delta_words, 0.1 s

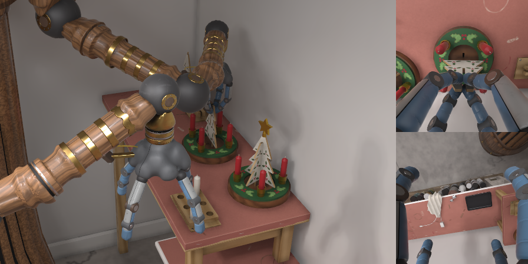R -60 804 1025, 0 100 0, 57 0 82, 195, tips 0 -110 179, 109 0 179, 0 109 179, -109 0 179. L 85 972 1811, 0 100 -1, -90 0 44, 9, tips 0 15 178, 12 3 179, -2 -13 178, -14 -2 178. Base. Camera 1147, 2 51 86, 100 -3 0

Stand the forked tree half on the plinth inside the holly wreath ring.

R right 0 tipaway 0 L down 1 open 2t500501499i502499499m500499500r498501499 B500500500
